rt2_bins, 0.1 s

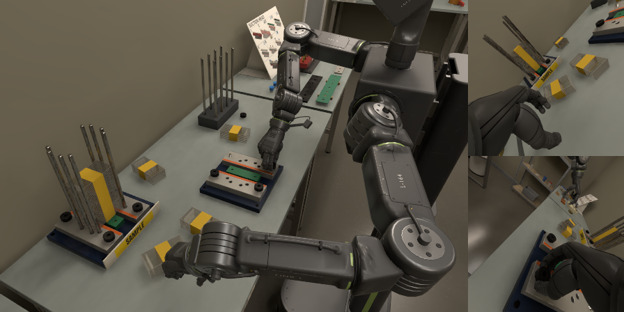R 319 117 54, 0 -2 -100, 18 98 -2, 20, tips 13 24 104, 20 57 105, 5 57 105, -8 35 47, -18 34 43. L 338 586 101, 0 0 -100, -98 20 0, 43, tips 13 -11 104, 20 -67 105, 5 -67 105, -8 -34 55, -18 -32 50. Base. Camera 103 882 691, 33 -72 -61, -91 -42 1

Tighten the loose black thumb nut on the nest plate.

0 128 129 128 127 126 97 238 128 128 128 128 128 128 128 128 128 128 128 128 128 128 128 128 128 128 128 128 128 120 128 128 128 128 128 128 128 128 128 128 128 128 128 128 128 128 128 128
